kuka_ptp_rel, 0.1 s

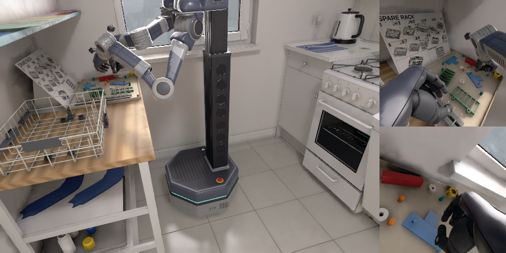R joints -44 79 98 85 -116 -71 80, 455 -315 896, 0 0 -100, -39 -92 0, 0, tips 18 36 106, 18 58 108, 6 44 75, -10 40 66, -22 39 60. L joints 37 47 -50 101 77 -80 26, 453 18 1034, -35 -61 -71, -86 50 0, 21, tips 15 -29 124, 21 -65 125, 4 -65 125, -12 -65 122, -27 -67 109. Torso joints 579. Base. Camera 340 1257 1328, -19 -85 -50, -97 25 -6

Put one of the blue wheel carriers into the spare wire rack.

R: PTP_REL {A1 1.55, A2 -0.91, A3 0.07, A4 -2.37, A5 0.52, A6 -0.15, A7 1.65}
R: GRIP(2.7)
R: SET_index({index_x -0.1, index_y -1.2, index_z 0.1})
L: PTP_REL {A1 0.04, A2 -0.07, A3 -0.03, A4 0.06, A5 -0.04, A6 0.00, A7 -0.02}
L: GRIP(20.6)
